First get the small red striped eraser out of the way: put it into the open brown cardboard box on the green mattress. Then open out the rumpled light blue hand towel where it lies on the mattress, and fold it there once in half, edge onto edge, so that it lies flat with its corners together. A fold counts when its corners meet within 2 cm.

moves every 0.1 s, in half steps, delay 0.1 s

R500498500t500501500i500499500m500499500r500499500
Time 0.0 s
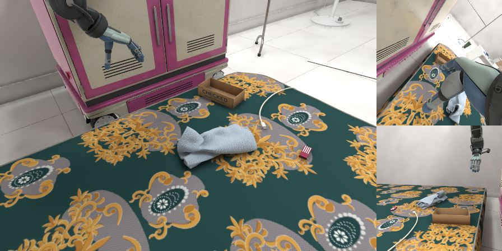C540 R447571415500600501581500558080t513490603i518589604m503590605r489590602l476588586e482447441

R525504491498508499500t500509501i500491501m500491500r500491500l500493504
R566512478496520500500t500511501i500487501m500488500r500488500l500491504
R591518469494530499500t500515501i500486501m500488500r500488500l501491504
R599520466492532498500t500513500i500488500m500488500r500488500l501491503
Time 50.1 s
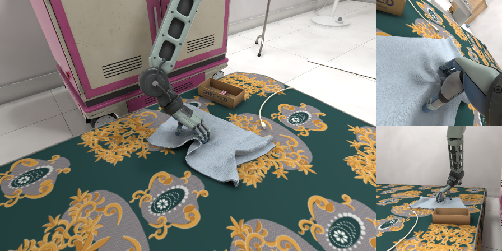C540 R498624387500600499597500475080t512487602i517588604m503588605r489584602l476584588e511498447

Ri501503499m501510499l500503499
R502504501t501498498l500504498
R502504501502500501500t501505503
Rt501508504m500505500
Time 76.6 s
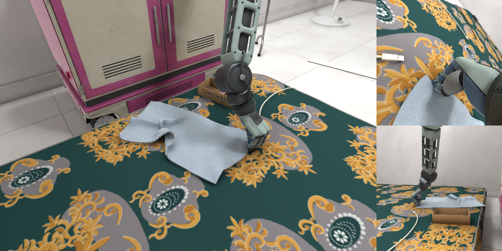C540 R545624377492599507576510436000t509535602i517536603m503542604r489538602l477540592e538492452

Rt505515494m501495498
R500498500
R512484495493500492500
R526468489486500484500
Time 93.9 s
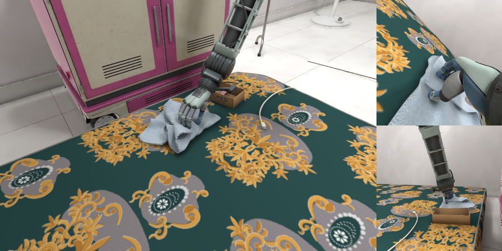C540 R500619397479595477437469429040t512513605i517565605m504566605r490566602l477568592e559490462

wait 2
R496500498t500501500r500497500l500497500
R496502495t501509499i500496500m500498500r500494500l500494500
R497502496t501517497i500492499m500496499
R498502499t502522495i500489499m500494499
Rt501518495i500490498m500494499r500496500l500497500
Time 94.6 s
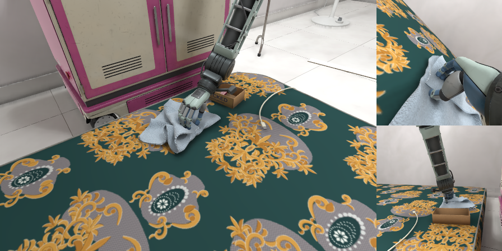C540 R499620396479595477437469429025t513524603i517560605m504563605r490561602l477562592e559491462

Ri500493499m500494500r500495500l500496500
Rt500504499i500495499m500495500r500494500l500494500
Rt500500501r500495500
R500500500t500501501i500497500m500497500r500495500l500496500
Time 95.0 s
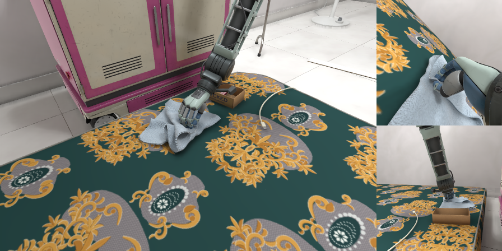C540 R499620396479595477437469429005t514536600i517552604m504556604r490556603l477557592e559491462

Rt500504499i500496499m500497499l500497500
R500500500t500503500m500497500r500496499l500497500
Rt500504499i500495499m500497500l500497500
R500500500t500507497i500493498m500497499
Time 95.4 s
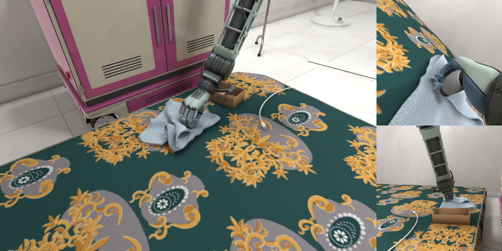C540 R499620396479595477437469429003t514536601i518552604m504553604r490552602l477553592e559491462

Rt500509496i500492498m500497499r500497500l500498500
R500500500i499491497m500497499l500498500
R500500500
R499502502t501509496r500498500
hold
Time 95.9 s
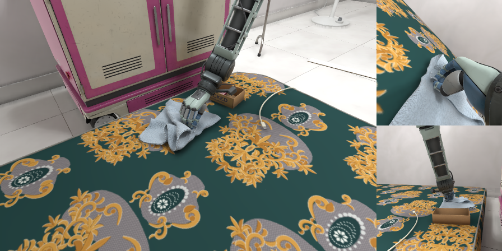C540 R499621396479595477437469429001t514537601i517552604m504550603r489550602l477550592e559492462

Rt501510496l500499500
hold
Ri500490497r500498499
Rm500497499
hold
Rr500498500
R498496499l500499500
R492482498505500496500
R487466495509500491500
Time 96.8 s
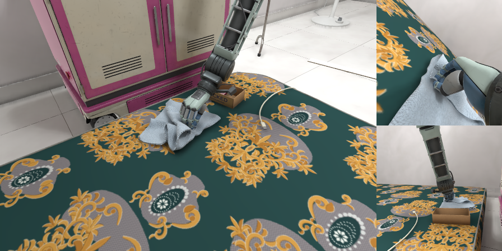C540 R499620396479595478437470429001t514537601i517552605m504550604r489549603l477549592e558490461

R485458494510500489500t501511496
R487460495509500491500
R491476500505500494500i500489497r500499500
R496490500t501511495m500497499
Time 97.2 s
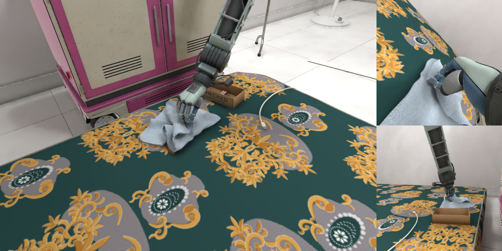C540 R496612395486598484435479427001t514537602i517552605m504550604r489548602l477549592e554479456

Rm500496499r500498500l500499500
Rt501512494
Ri499488496
Rm500496499
hold
Rt501513494l500499500
Rr500499500
hold
Rt501514494
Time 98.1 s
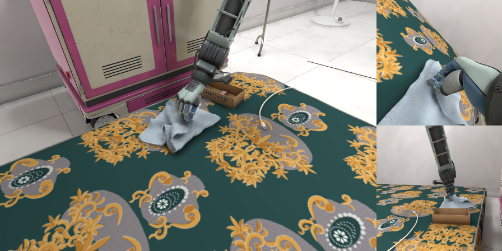C540 R496612395486598484435479427001t514536602i517551606m503549605r489545603l477547592e554479455

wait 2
Ri499488496
Rm500496499
Rr500499499
R500498500500502500500l500499500
R485480499502514496500i500487496m500496498
R463458497503532490500t501515494
R453454495503542486500i500487495r500499500
R456468497503540486500m501495498l500499500e492480494
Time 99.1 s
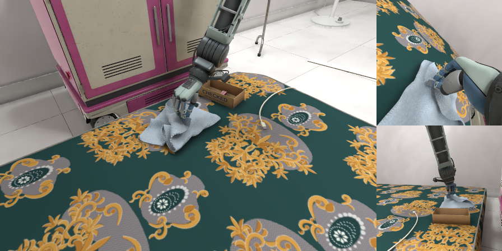C540 R491607395489599488423483438001t514536603i518550606m503548605r489544602l477546592e554474455

R460478495504538488500e445460467
R453484495505542487500e380434441
R447490497506548485500t502515493
R443502497504550484500
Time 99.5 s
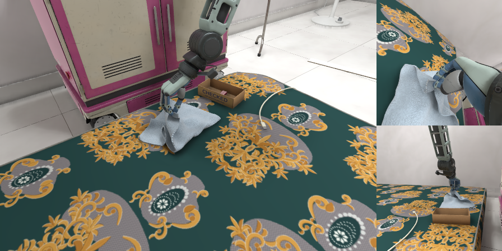C540 R482603394496600493407493464000t513537603i519550606m504549605r489544602l477545592e532463445

R444514495504550484500
R446524496507548483500
R443532497505550482500
R445544498504548484500
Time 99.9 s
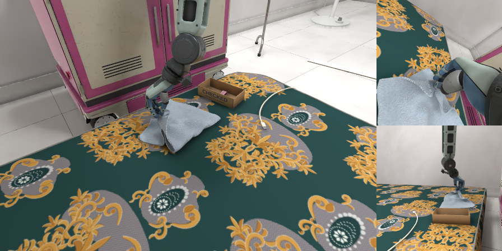C540 R471607393505600496400505501000t512536603i519549605m504549605r489544602l477545592e501465440

R448552495503542486500
R459552496503528490500
R476544499501514494500
R488526501
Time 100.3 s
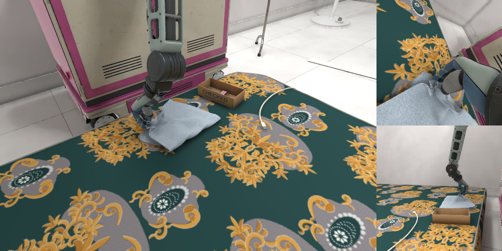C540 R461618392513599496405513527000t512536603i519549605m504549605r489544602l477545592e485479442

hold
hold
hold
hold
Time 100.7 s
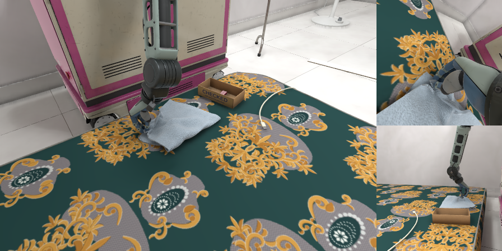C540 R460620392514599496405514528000t512536603i519549605m504549605r489544602l477545592e484479443

R500500500
hold
R500500500
R501500498
hold
R500500500
hold
R492500498
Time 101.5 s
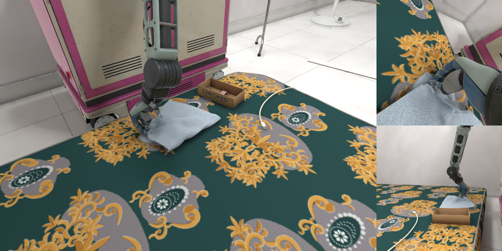C540 R461620392514599496405514528000t512536603i519549605m504549605r489544602l477545592e484480443

R481500492
R481498490
hold
hold
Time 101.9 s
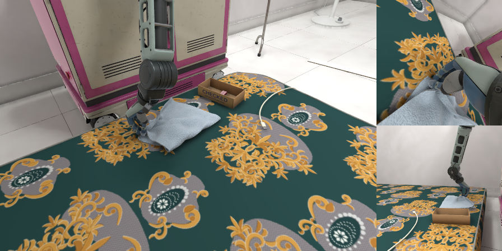C540 R458620390514599496405514528000t512536603i519549605m504549605r489544602l477545592e482481443

R499500502
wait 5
R497498501t503514494i498489496m500495498l500501500
R496498503t502504498i498495498m500499499r500504501l500504500
R495498502t501493501i499502500m500503500r500509500l500506500
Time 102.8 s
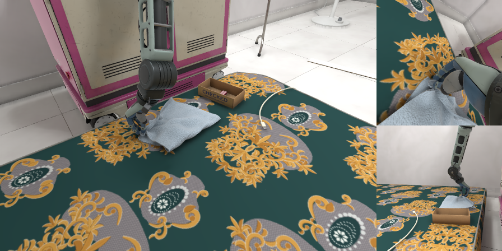C540 R457620391514599496405514528001t512536603i518550605m504549605r489544602l477546592e482481443

R495498502t501490502i499503500l500506500
R495496502t501485502i500508500m499508501r501509500l500507500
R495488502t500491501i500504500m499504500r500504500l500506500
R497454501500498500500t500490500i500508500m500508500r500509500l500510500
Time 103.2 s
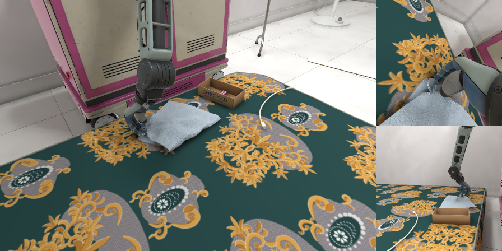C540 R456619391514599496405514528019t513523605i518555605m503555605r490555602l477554592e481480443

R502422501499492502500t500498500i500502500m500502500r500503500l500505500e515414485
R513424498499482502500t500491500i500510500m500510500r500510500l500511500e528416485
R523450499501472503500i500507500
R527472496500466504500
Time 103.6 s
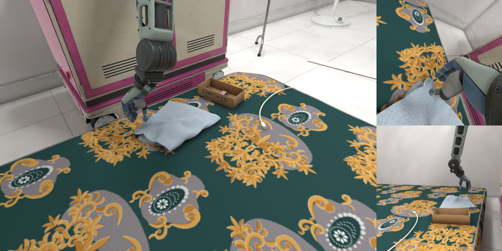C540 R458605391513599497402513516035t512516605i518563605m503563605r489563602l477565592e486464440

R528482494498464504500
R532488494498458504500r500501500
R542488493497448505500
R548488494497442505500
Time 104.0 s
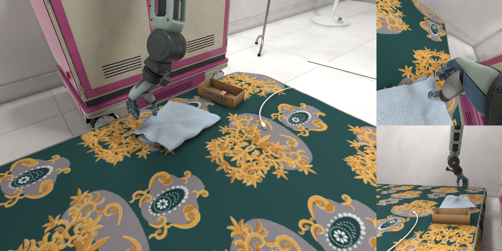C540 R466603389510600499402510483040t512513605i518565605m503566605r489566602l477567592e499459440

R548488494497442505500
R537490494497454505500
R527492496498468504500e608526518
R518494500500476504500e551510511
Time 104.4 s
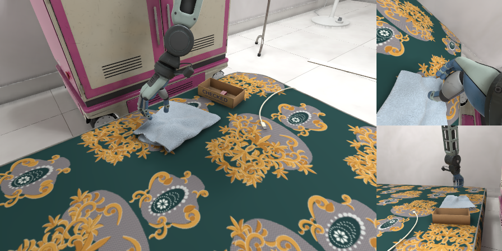C540 R474601388507600501413506450040t512513605i518565605m503566605r489566602l477567592e525461443

R516494499498478504500e478482495
R520494497499474502500e432464487
R531490493498458504500e416460488
R542488493497444505500e419464491
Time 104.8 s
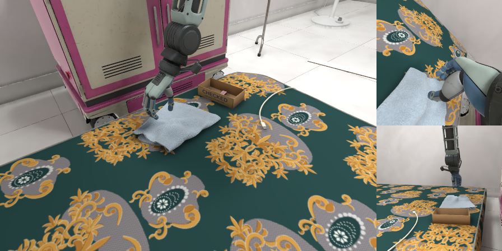C540 R479600388503600502427504432040t512513605i518565605m503566605r489566602l477567592e515455441

R549486492495438504500
R548486491495442504500
R530492495498462504500
R512498499
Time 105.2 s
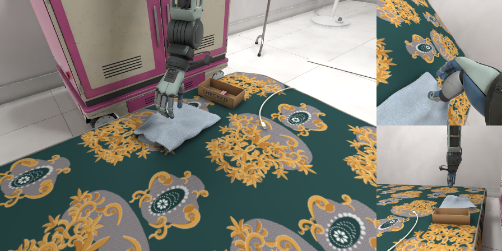C540 R488597386499600500458500409040t512513605i518565605m503566605r489566602l477567592e505450440

hold
hold
R498510487504474500500t500503500i500497500m500497500r500497500l500497500
R497522476511446501500t501506500m500499500
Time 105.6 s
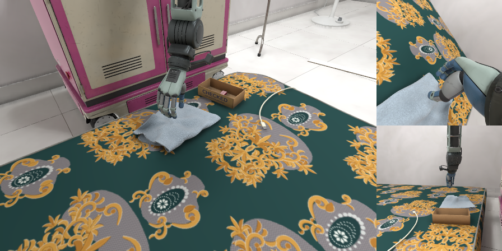C540 R488599385499600501466501406039t512513605i518565605m503566605r489566602l477567592e501451440

R496528473515436501500t500503500m500497500l500498500
R499530472515436501500t500507499i500496500
R500528470513434500500t500499500i500500499
R499528472513434500500i500501500
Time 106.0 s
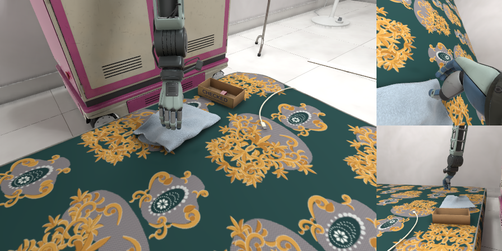C540 R488605380495599511513512402030t513519604i518561605m503563605r489563602l477565592e482459441

R497528471513436500500i500502500
R497532471513436500500
R494542477511446501500
R490556485507460499500
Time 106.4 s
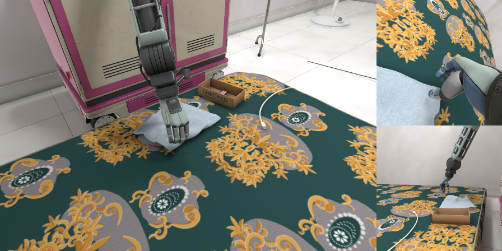C540 R488613374487598517554521419034t513516605i518563605m503563605r489563602l477565592e460480448

R491554500504478497500
R489544508
R497522505
R499506502
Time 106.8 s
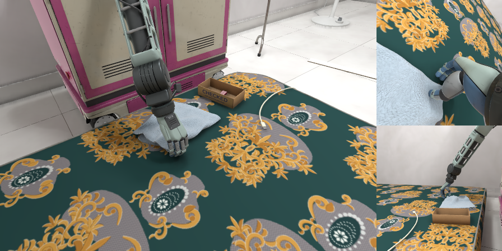C540 R486622374486597518562522425034t513516605i518563605m503563605r489563602l477565592e458494453

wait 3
Rt500502500i500497500m500498500r500498500l500498500
Rt500506499m500499500r500494500l500494500
Rt500502500m500498500r500498500l500498500
Rt500507499i500497500m500498500r500495500l500495500
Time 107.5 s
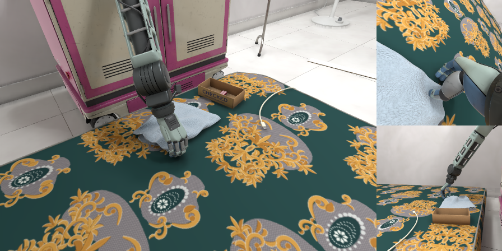C540 R486622374486598517562522425029t513519604i518560605m503561605r489560602l477561592e458494453

Rt500501500m500496500r500499500l500499500
Rt500504500i500498500m500499500r500496500l500496500
R500500500t500501500i500497500m500497500r500498500
Rt500502500i500498500m500499500r500496500l500496500
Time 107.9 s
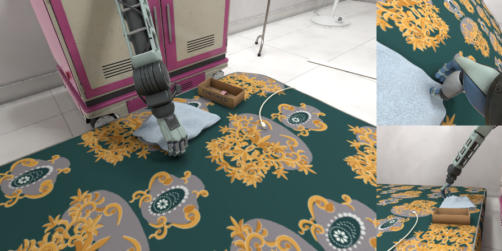C540 R486622374486598517562522425023t513522604i518558605m503559605r489557602l476558592e458494453

Rt500510498i500494499m500497499r500496500l500496500
Rt500502500i500499500m500499500
Rt501509498i500495499m500497500r500497500l500497500
Rt500499500i500499500m500500501
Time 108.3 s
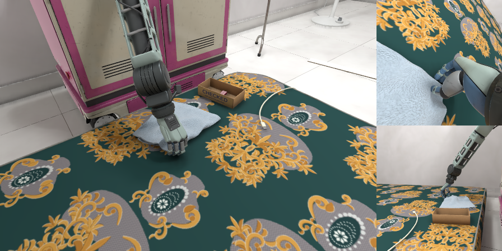C540 R486622374486598517562522425015t513527604i518554605m503556605r489553602l476554592e458494453

Rt501507498i500496499m500498499r500498500
Rt501509498i500495499m500497499r500498500l500498500
hold
R500500500t501513495i500493498m500496499
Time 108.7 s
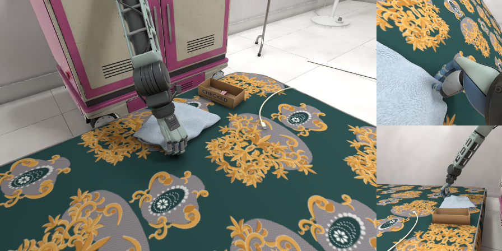C540 R486622374486598517562522425006t514533602i518550604m503553604r489550602l476552592e458494453

Rt501513495i499492498m500496499r500498500l501498500
R500500500t501513494i499492497
Ri499492497m500496499r500498500
Rt502514494i500491497r500498500l500498500
R499500502
hold
Rm501496499r500498500
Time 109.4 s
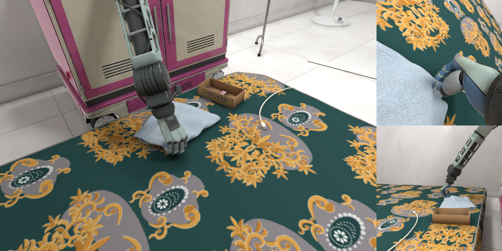C540 R486623374486598517562522425003t513534602i518549604m503551604r489547602l477548592e458494453

hold
Rt501515494
Ri499491497l500499500
hold
R503500499i500490497
R508496493m500496499
R516492486
